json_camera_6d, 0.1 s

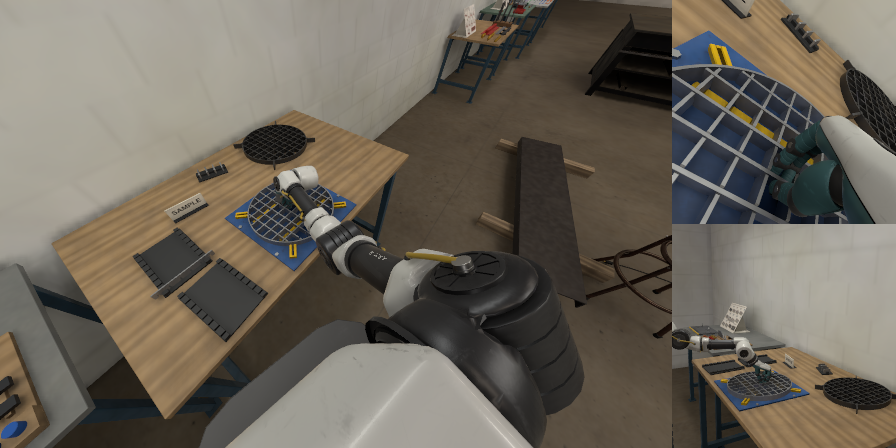R -194 -77 904, -2 59 81, -77 -52 36, 0, tips 15 40 125, 24 53 126, 7 54 126, -10 43 56, -22 42 51. Base. Head -38 52. Camera 699, 0 -61 -79
{"arm": {"position": [-0.194, -0.077, 0.904], "rotation": [-0.632, 0.616, -0.470, -0.775, -0.522, 0.357], "gripper": 0.000, "thumb": [0.015, 0.040, 0.125], "index": [0.024, 0.053, 0.126], "middle": [0.007, 0.054, 0.126], "ring": [-0.010, 0.043, 0.056], "little": [-0.022, 0.042, 0.051]}, "base": [0.000, 0.000, 0.000], "head": [-0.664, 0.908]}

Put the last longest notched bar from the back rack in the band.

{"arm": {"position": [-0.194, -0.076, 0.904], "rotation": [-0.632, 0.617, -0.469, -0.774, -0.522, 0.358], "gripper": 0.000, "thumb": [0.015, 0.038, 0.125], "index": [0.024, 0.054, 0.126], "middle": [0.007, 0.055, 0.126], "ring": [-0.010, 0.043, 0.056], "little": [-0.021, 0.041, 0.051]}, "base": [0.000, 0.000, 0.000], "head": [-0.664, 0.908]}
